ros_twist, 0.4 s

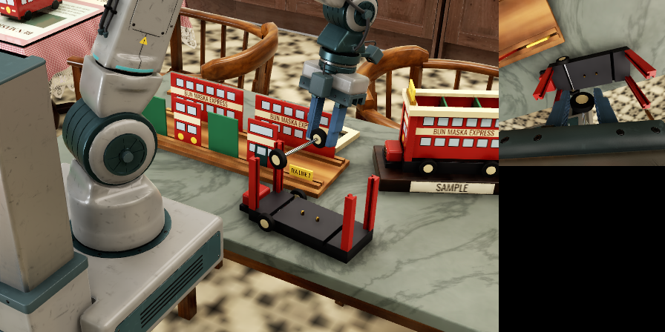R 374 -202 169, -21 6 -97, -27 -96 0, 34. Base. Camera -647 -651 774, 74 43 -52, 51 -86 1

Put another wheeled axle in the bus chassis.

twist: {linear: {x: 0.004, y: -0.158, z: -0.145}, angular: {x: -0.01, y: 0.00, z: 0.29}}
gripper: {position: 0.028}
cmd_vel: {linear: {x: 0.000, y: 0.000}, angular: {z: 0.000}}
